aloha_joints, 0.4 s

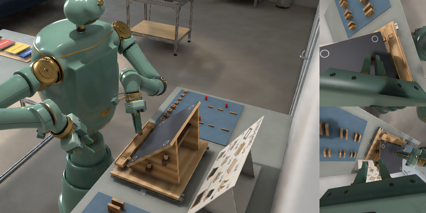R joints 44 90 -24 110 -90 96 -47, 394 -374 315, 20 52 -83, -67 69 27, 32. L joints 53 0 -62 115 78 -132 6, 393 -94 195, 41 -34 -85, -73 45 -52, 12. Torso joints 387. Base. Camera 995 -966 1037, -41 71 -56, 86 52 2
[0.922, 0.005, -1.077, 2.007, 1.357, -2.301, 0.099, 0.11, 0.761, 1.565, -0.424, 1.924, -1.567, 1.680, -0.824, 0.29, 0.387, 0.000, 0.000, 0.000]

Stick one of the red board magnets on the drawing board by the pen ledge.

[0.909, -0.078, -1.182, 1.859, 1.154, -2.113, -0.109, 0.08, 0.760, 1.568, -0.425, 1.924, -1.562, 1.676, -0.825, 0.29, 0.387, 0.000, 0.000, 0.000]
